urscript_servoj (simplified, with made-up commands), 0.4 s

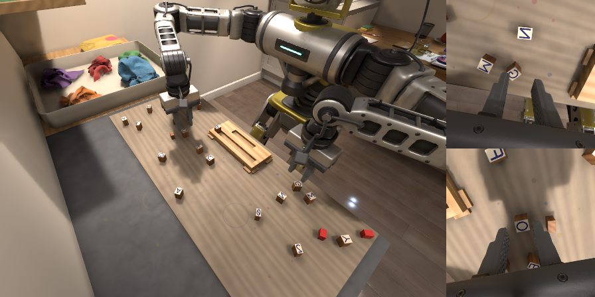R joints 95 41 -98 110 -88 84 -14, 409 -142 68, 0 1 -100, 99 -13 -1, 32. L joints 88 70 -86 141 92 -92 -109, 282 229 87, 0 -1 -100, 0 -100 1, 30. Torso joints 334. Base. Camera 640 348 513, -43 -53 -73, -78 62 2
right: servoj([1.6549, 0.7183, -1.7081, 1.9187, -1.5323, 1.4682, -0.2494])
right: rq_move(182)
left: servoj([1.5391, 1.2253, -1.4983, 2.4659, 1.5971, -1.5995, -1.9020])
left: rq_move(185)
set_torso([0.334])
set_base([0.000, 0.000, 0.0000])

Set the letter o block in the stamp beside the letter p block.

left: servoj([1.4956, 1.4301, -1.5009, 2.4598, 1.5612, -1.5733, -2.3796])
set_base([0.000, 0.000, -0.0002])
